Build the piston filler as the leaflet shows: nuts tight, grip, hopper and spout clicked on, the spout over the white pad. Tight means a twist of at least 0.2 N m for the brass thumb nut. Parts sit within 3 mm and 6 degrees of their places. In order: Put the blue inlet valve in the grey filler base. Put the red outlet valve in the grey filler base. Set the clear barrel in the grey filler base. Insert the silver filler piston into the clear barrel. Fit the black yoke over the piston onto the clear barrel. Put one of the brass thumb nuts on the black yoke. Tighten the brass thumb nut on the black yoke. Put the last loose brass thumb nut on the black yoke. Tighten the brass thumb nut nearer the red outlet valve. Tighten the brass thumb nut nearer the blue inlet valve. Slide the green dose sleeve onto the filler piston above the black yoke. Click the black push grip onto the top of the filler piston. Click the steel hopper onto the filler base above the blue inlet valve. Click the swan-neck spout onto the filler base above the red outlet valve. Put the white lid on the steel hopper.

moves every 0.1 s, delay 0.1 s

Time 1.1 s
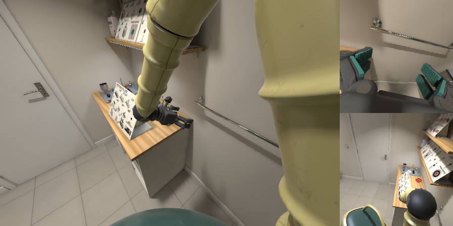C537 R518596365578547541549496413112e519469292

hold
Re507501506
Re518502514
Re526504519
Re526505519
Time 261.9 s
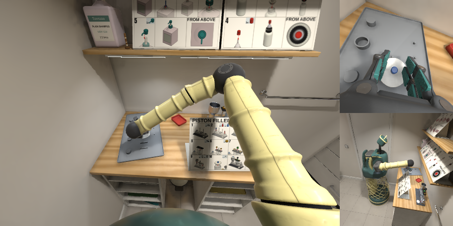C537 R452648391496571570600500505044e555541356

hold
hold
R499500500500500499481
hold
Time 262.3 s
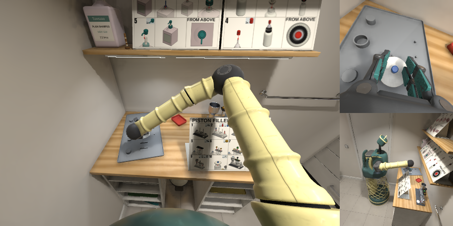C537 R452648391496571570600500505039e554541356

R500499500500500500500
hold
hold
R499500500500500500484
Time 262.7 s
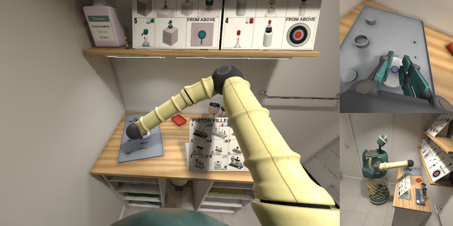C537 R452648391496571570600500505024e554541356

hold
hold
hold
R500499500
R500492500
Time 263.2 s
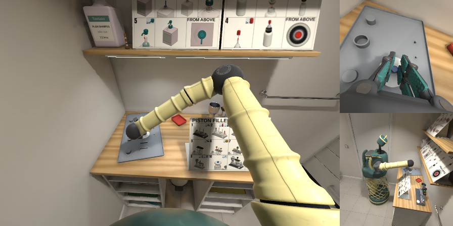C537 R452648392496571570600500505016e554541356

R500485500
R500482500
R500485500
R500491500
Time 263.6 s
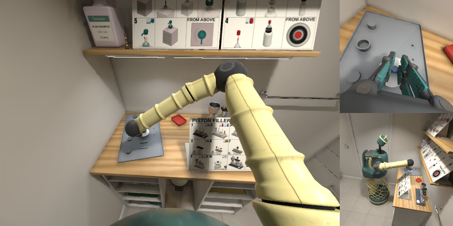C537 R452642392496571570600500505016e556537354

hold
hold
hold
R509493503500501500500
R521486506
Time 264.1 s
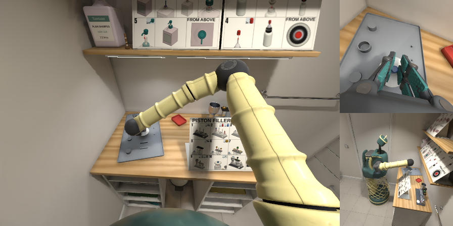C537 R452641392496571570600500505016e557536354

R535480510499502500500
R545478512499503500500
R551476514499503500500
R555475516500504500500
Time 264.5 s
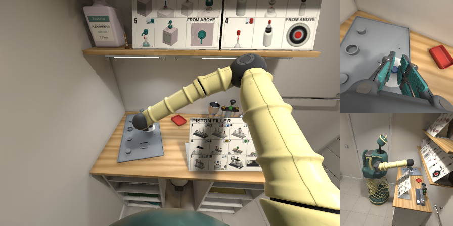C537 R468632396498572570600500502016e576529350

R556476516500504500500
R558477516499503499500
R558478517499503499500
R558478517500503500500
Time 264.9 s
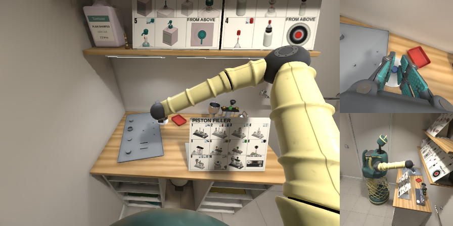C537 R490623402501572569600500498016e593524343

R559480516500503500500
R561482517500503500500
R560482517500503500500
R561482517
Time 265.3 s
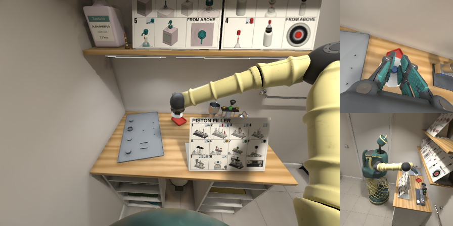C537 R519614411504572569600501493016e620521328

R558483515500502499500
R557483514501502499500
R557484515501502500500
R560484515501503500500
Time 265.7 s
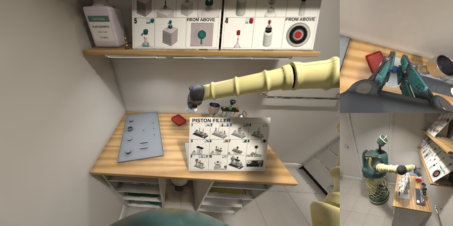C537 R544606417506572570600500491016e637522315

R560486517
R559488519501502499500
R553494517501502499500
R545499512501502500500
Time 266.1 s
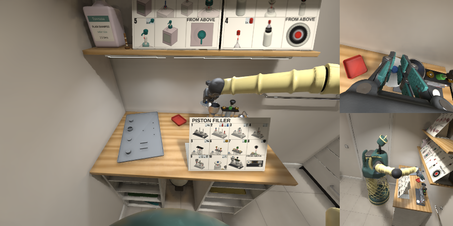C537 R570601425509571570599500488016e649525304

R532504507500502500500
R520506504
R510506502500501499500
R504503500
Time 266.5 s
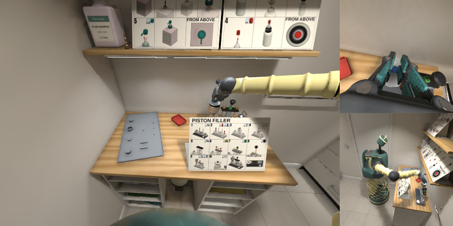C537 R583603428510571570599500486016e653528301

R501501499
R499500500
hold
hold
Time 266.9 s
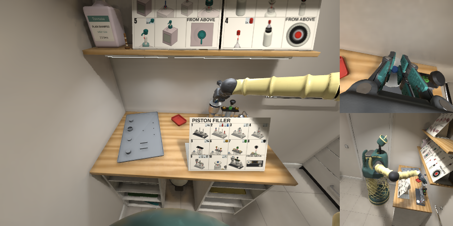C537 R584604428510571570599500486016e653528301

R499501499
R500504498
R500506499
R500506499
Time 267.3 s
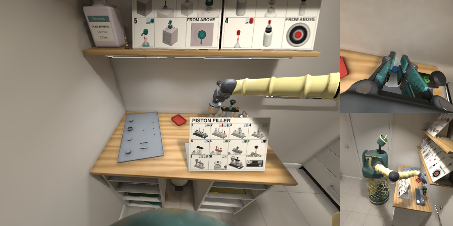C537 R584605428510571570599500485016e653529301

R500505499
R499505499
R499505500
hold
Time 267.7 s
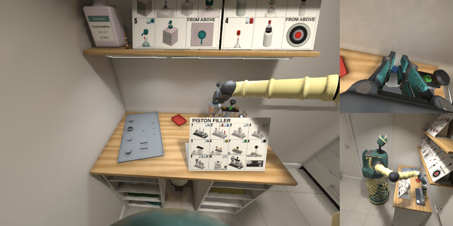C537 R584607428510571570599500485016e653530301

hold
R500501500501500500514
R500501500501500500513
hold
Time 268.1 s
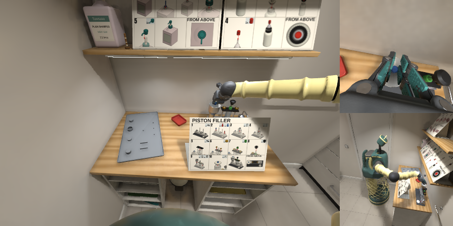C537 R584608428510570570599500485029e653530301

hold
R499493499
R499482500
R499474496
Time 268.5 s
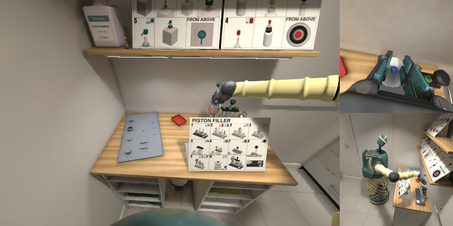C537 R584604428510570571599500485029e653529300

R497472490499500500504
R496471479499500500531
R494469467
R494469459500500500528
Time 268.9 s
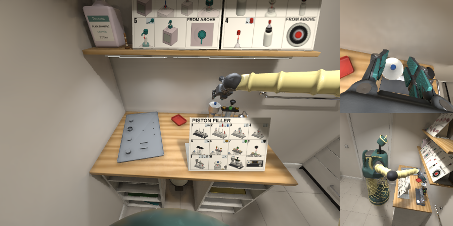C537 R582592419510571570599500486061e656524292

R493471459e515498472
R494480467e512500478
R497490479
R499496488
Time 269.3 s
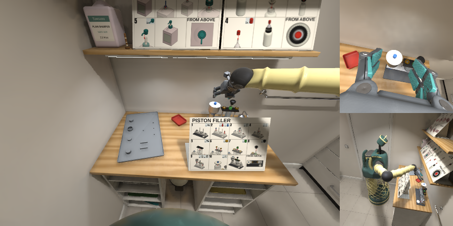C537 R580583405510570570599500486078e661523283

R499498493
hold
hold
hold
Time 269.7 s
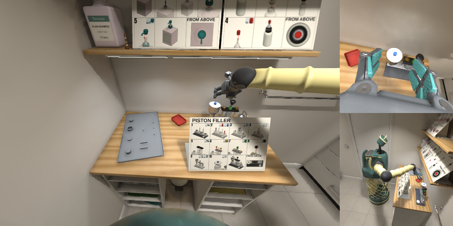C537 R580582403510571570599500486078e661523282

R499500500
hold
hold
hold
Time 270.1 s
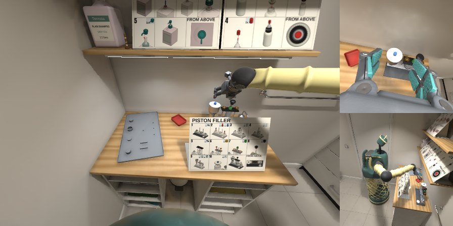C537 R580582403510571570599500486078e661523282

hold
hold
hold
hold
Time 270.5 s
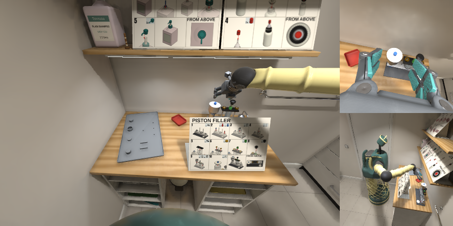C537 R580582403510571570599500486078e661523282

done
